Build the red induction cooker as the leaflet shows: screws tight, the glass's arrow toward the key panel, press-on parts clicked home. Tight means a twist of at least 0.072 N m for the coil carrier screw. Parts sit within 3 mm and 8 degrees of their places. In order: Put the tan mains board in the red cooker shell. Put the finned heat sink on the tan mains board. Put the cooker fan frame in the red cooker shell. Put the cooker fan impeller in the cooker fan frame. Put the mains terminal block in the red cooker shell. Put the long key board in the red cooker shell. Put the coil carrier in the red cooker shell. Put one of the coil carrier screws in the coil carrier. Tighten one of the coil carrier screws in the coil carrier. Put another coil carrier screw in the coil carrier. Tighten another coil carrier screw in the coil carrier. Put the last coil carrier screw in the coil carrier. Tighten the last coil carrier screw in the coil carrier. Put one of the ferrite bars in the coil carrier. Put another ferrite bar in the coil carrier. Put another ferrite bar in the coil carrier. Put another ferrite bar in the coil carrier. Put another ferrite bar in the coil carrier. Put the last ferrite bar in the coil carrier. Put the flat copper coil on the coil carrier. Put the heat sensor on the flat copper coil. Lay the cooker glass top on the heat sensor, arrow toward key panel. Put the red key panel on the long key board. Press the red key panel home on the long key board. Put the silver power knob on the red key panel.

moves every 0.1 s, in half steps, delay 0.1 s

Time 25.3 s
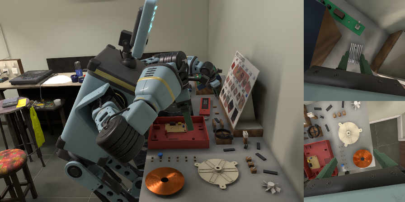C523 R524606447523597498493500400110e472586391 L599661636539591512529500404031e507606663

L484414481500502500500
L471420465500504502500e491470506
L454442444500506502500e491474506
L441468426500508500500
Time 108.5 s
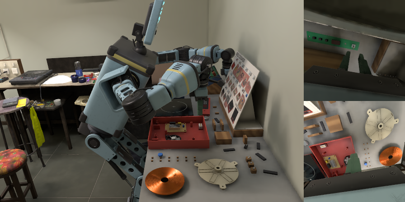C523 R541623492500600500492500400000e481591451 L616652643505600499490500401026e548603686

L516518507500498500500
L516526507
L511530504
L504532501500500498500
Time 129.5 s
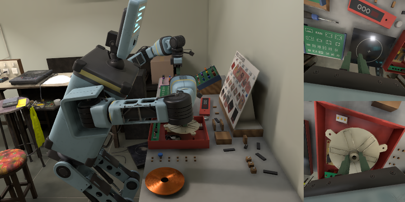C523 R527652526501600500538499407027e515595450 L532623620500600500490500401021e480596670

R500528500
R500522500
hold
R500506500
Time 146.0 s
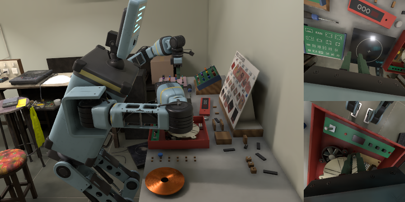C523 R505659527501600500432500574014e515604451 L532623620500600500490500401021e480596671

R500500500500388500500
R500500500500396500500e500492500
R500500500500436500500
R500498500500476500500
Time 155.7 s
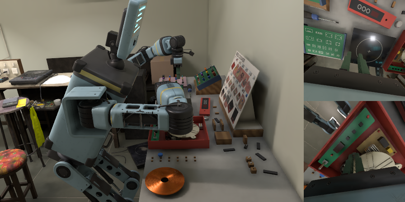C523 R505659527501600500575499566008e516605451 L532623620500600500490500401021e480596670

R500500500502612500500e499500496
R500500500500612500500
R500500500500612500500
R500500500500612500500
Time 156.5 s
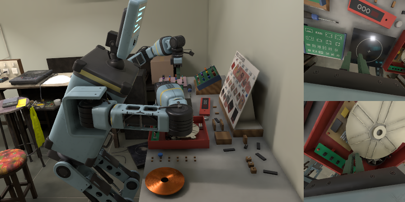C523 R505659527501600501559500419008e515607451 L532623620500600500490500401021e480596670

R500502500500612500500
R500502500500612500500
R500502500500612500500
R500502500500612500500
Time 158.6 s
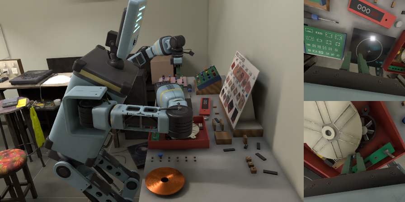C523 R505659528500600501464501407014e515608451 L532623620500600500490500401021e480596671

R502500498500388498500e500490500
R500500500500388498500
R500500502500388500500
R500500500498388500500
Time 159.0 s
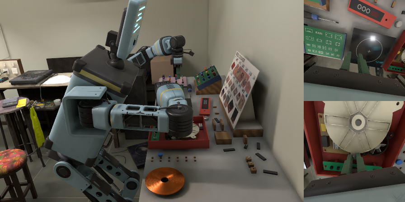C523 R505659527501600501545501410014e515607451 L532623620500600500490500401021e480596671

R500500500500388498500
R500500500500388498500e500490502
R500500500500388500500
R500500500498388500500
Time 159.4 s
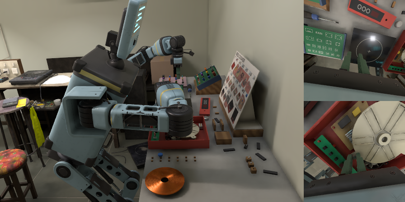C523 R505659527501600501596499472014e515606451 L532623620500600500490500401021e480596671

R500500500500388500500
R500500500500388498500e500492502
R500500500500388498500
R500500500500388500500
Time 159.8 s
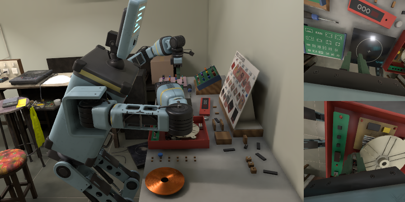C523 R505658527501600501585499552014e515605451 L532623620500600500490500401021e480596670

R500500500500388500500
R500500500500388500500
R500500500500388498500e500492502
R500500500500388498500
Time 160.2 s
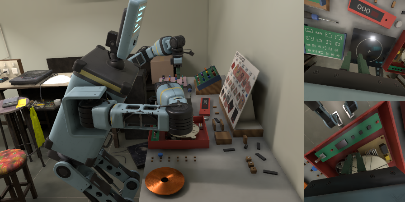C523 R505659527500600501519499598014e515604451 L532623620500600500490500401021e480596670

R500500500498388500500
R500500500498388500500
R500500500500388500500e500494498
R500500500500390500500
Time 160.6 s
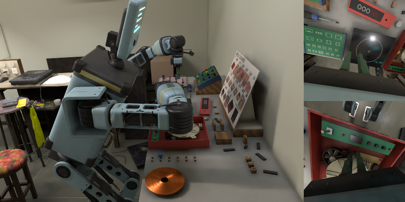C523 R505659528501600500440500580014e516604451 L532623620500600500490500401021e480596670

R500500500500388500500
R500500500500388500500
R502498500500412498500
R500500500500458500500
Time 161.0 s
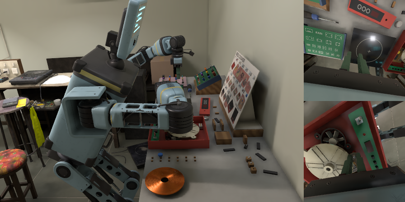C523 R505658527501600501401501512014e516604451 L532623620500600500490500401021e480596670

R500500500500488500500
hold
R500500500500502500486
hold
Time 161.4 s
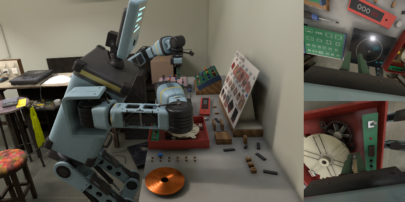C523 R505658527501600501400501501014e516604451 L532623620500600500490500401021e480596670

hold
hold
R500500500500524500500e500494500
R500500500500568500500
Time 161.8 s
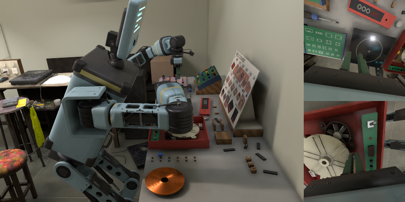C523 R505658527501600501400501503008e516603451 L532623620500600500490500401021e480596670

R500500500500600500500
R500500500500610500500e500500500
R500500500502612500500
R500500500502612500500
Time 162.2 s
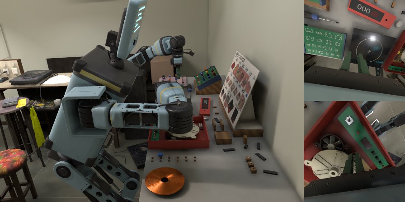C523 R505658527501600500428500569008e515603451 L532623620500600500490500401021e480596671

R500500500500612500500e500502502
R500500500500612502500
R500500500500612502500
R500500500500612500500e500500502
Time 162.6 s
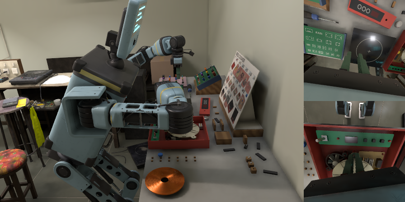C523 R505658527501600501501499600008e515605451 L532623620500600500490500401021e480596671

R500500500500612500500
R500500500500612500500
R500500500502612500500e500502500
R500500500502612500500
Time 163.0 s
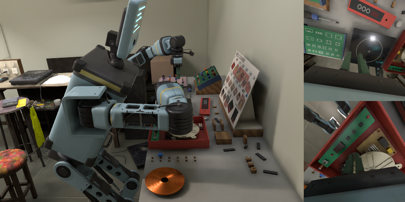C523 R505658527501600500575499566008e515605451 L532623620500600500490500401021e480596671

R500500500500612500500
R500500500500612502500e500502500
R500500500500612502500
R500502500500612500500
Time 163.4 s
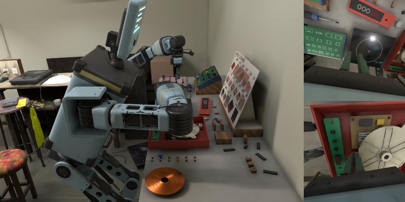C523 R505659527501600501599499489008e516605451 L532623620500600500490500401021e480596670

R500502500500612500500
R500502500502610500500e499502496
R500502500502610500500
R500502500500612500500
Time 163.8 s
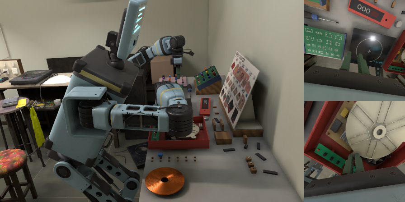C523 R505659527501600501560500420008e515606451 L532623620500600500490500401021e480596670

R500502500500612502500
R500502500502612502500e499502496
R500502500502612500500
R500502500500612500500
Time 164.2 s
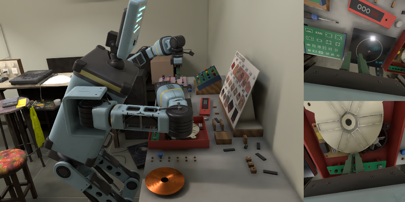C523 R505659527501600501481501402008e515607451 L532623620500600500490500401021e480596670

R500502500500612500500
R500502500500612500500
R500502500500588500500
R500502500502544500500e499496496
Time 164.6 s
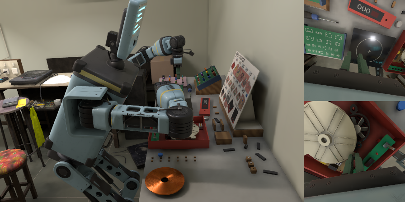C523 R505659527501600500416501446008e515609451 L532623620500600500490500401021e480596670

hold
hold
hold
R500502500500500500514
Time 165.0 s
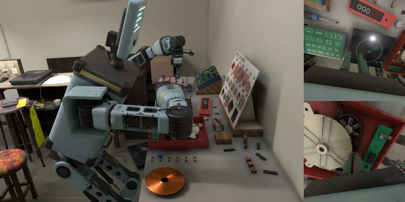C523 R505659527501600501410501456008e515608451 L532623620500600500490500401021e480596670

R500502500500500500506
hold
hold
hold
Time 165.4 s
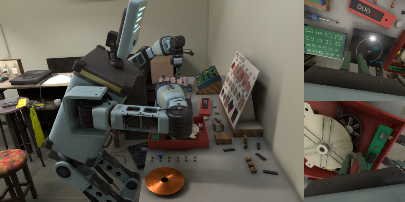C523 R505659527501600501410501456021e515608451 L532623620500600500490500401021e480596671

hold
hold
hold
R500502500500474500500
R500502500500430500500
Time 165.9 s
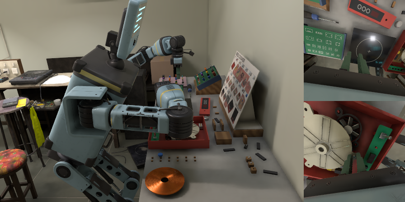C523 R505659527501600501413501450014e515608451 L532623620500600500490500401021e480596670

R502502500498400500500
R502502500500390498500
R502502500500388498500
R502502500500388500500e500492500
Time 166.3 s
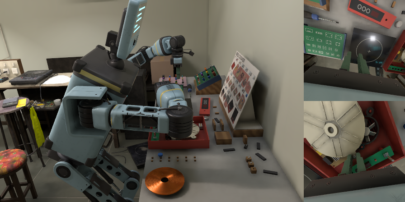C523 R505659528501600501473501404014e515608451 L532623620500600500490500401021e480596671

R502502500498388500500
R502502500500388500500
R500500500500388500500
R500500500500390498500
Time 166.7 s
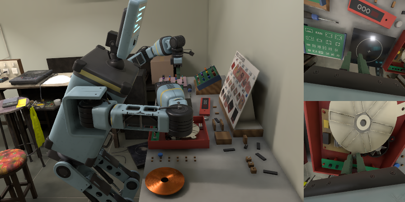C523 R505659527500600501552500415014e515607451 L532623620500600500490500401021e480596670

R500500500500388498500e500490502
R500500500500388500500
R500500500500390500500
R500500500500390500500
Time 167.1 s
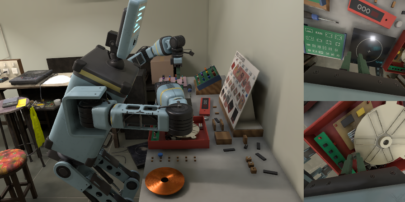C523 R505659527500600501598500481014e515606451 L532623620500600500490500401021e480596671

R500500500500390498500e500492502
R500500500500390498500
R500500500500388500500
R500500500498388500500
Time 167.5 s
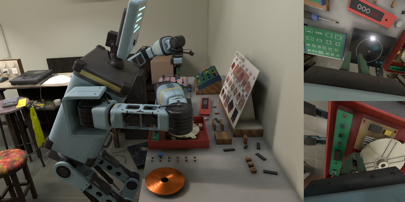C523 R505659527501600501581499559014e515605450 L532623620500600500490500401021e480596671

R500500500500388498500
R500500500500390498500e500492500
R500500500500390500500
R500500500500390500500
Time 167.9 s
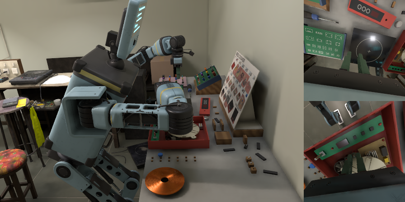C523 R505658527501600501512499599014e515604451 L532623620500600500490500401021e480596670

R500500500500388500500
R500500500500388500500e500492500
R500500500500390500500
R500500500500390498500
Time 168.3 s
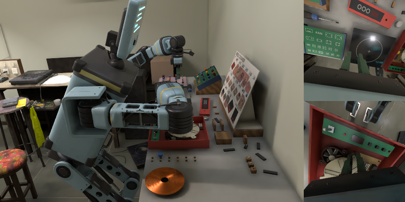C523 R505659527500600501435499576014e515603450 L532623620500600500490500401021e480596670

R500500500500388498500
R500500500500388500500
R500500500500414500500
R500500500500458500500
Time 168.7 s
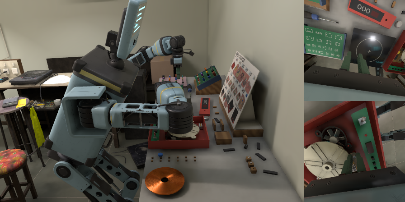C523 R505659528501600501401500510014e515604450 L532623620500600500490500401021e480596671

hold
hold
R500500500500500500486
hold
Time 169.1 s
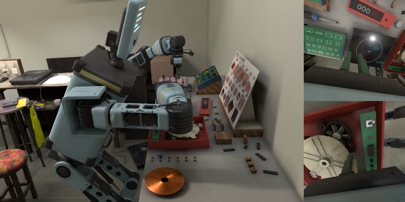C523 R505658528501600501400501505009e515604451 L532623620500600500490500401021e480596671

hold
hold
R500500500500526500500e500492502
R500500500500570500500
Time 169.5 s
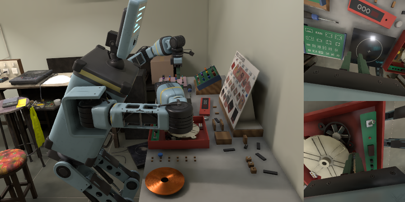C523 R505658528501600501401501512008e515603451 L532623620500600500490500401021e480596671

R500500500500600500500
R500500500500608500500
R500500500500610500500e500500502
R500500500500610500500
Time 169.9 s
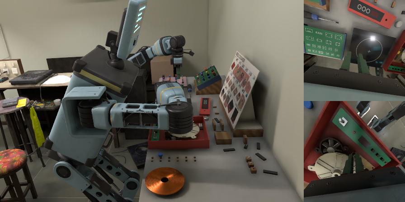C523 R505659527501600501438500578008e516604451 L532623620500600500490500401021e480596670

R500500500500612502500
R500500500500610502500
R500500500500610500500e500498500
R500500500500610500500
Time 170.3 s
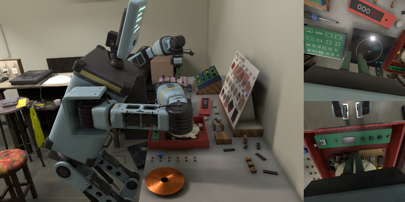C523 R505659527501600501515499599008e516604451 L532623620500600500490500401021e480596670

R500500500500612500500
R500500500502612500500
R500500500502610500500e500500498
R500500500500612500500
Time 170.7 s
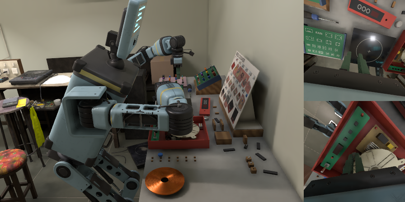C523 R505659527501600501582499557008e515605450 L532623620500600500490500401021e480596671

R500500500500614502500
R500500502500612502500
R500500500500612500500e500500500
R500500500500612500500
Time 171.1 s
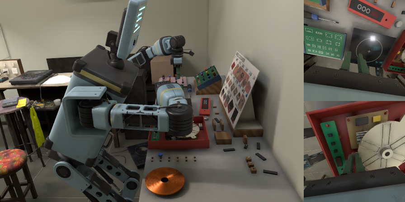C523 R505659527501600501597500477008e515606451 L532623620500600500490500401021e480596671

R500500500500612500500
R500500500500612500500e500504502
R500502500500610500500
R500502500502612500500
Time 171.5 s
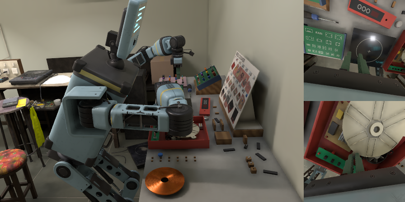C523 R505659527501600500550500414008e515607451 L532623620500600500490500401021e480596671

R500502500502612500500e500502498
R500502500502612502500
R500502500500612502500
R500502500500612500500
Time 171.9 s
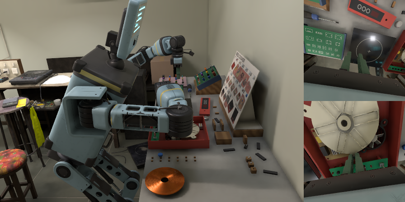C523 R505659527501600501470501405008e515608451 L532623620500600500490500401021e480596670

R500502500500612500500e500502500
R500502500502612500500
R500502500500588500500
R500502500500544500500
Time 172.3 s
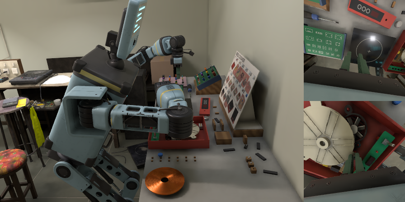C523 R505659527501600501413501451008e515609451 L532623620500600500490500401021e480596670

hold
hold
R500502500500500500514
R500502500500500500508
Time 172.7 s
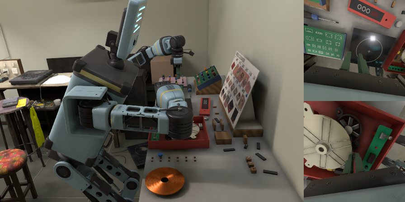C523 R505659527501600501410501456013e515609451 L532623620500600500490500401021e480596670

hold
hold
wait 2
R500486500
R504472497500494500500
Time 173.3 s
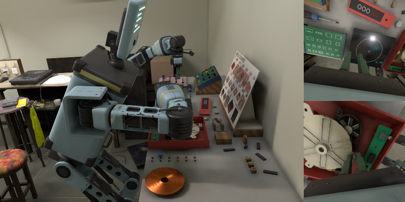C523 R505658527501600500410501457015e515608451 L532623620500600500490500401021e480596670

R517466482500476500500
R534470463500456500500
R543478451500444500500
R547486448500438500500
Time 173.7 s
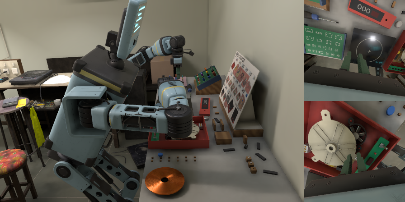C523 R511651521501600501426501433015e513605444 L532623620500600500490500401021e480596671

R547490448500436500500
R547492448498436500500e481490453
R547494448498436500500
R547494448500436500500
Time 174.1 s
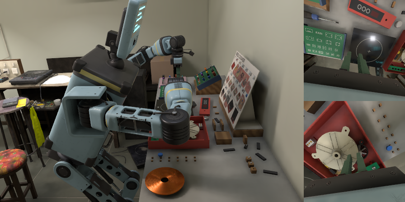C523 R522649509501600501464501407015e509604433 L532623620500600500490500401021e480596671

R547496448500436500500
R547494448500436498500
R543494451500440498500
R540496456498446500500
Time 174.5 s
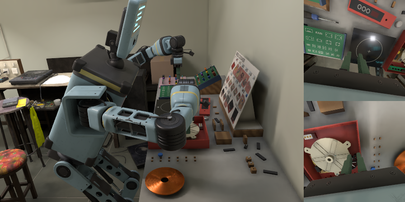C523 R531648498501600501510501400015e505604426 L532623620500600500490500401021e480596671

R530498466498460500500
R518498478500474500500
R508498490500486500500
R504500497
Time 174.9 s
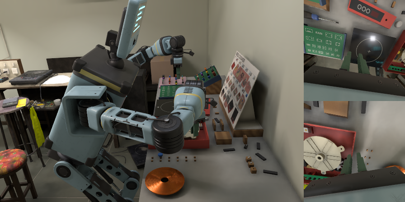C523 R536648493500600501531501405015e504604423 L532623620500600500490500401021e480596671

hold
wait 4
R498500502
hold
hold
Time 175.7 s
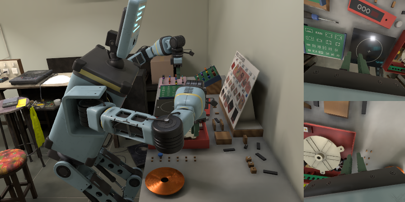C523 R536648493500600500531500405015e504604424 L532623620500600500490500401021e480596671

hold
B503502500
B513509500
B525518499
B535524499
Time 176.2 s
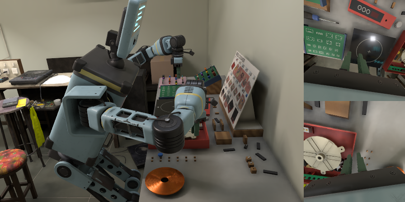C523 R538647495501600501531500405015e509604427 L534622621500600500490500401021e485596674

B539526499
B535524499
B526518499
B513509499
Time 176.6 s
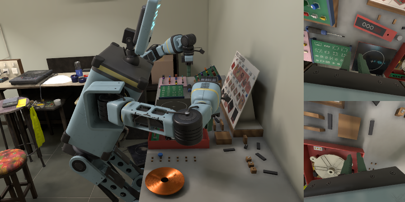C523 R556648504500600500531500405015e525604435 L553623631500600500490500401021e502596682

hold
hold
hold
hold
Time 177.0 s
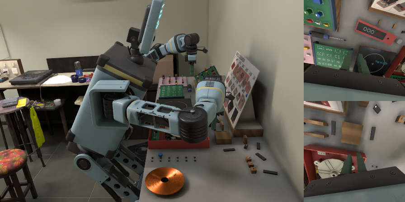C523 R557648505500600500531500405015e525604435 L553623631500600500489500401021e502596682

hold
hold
hold
R507500493500490500500
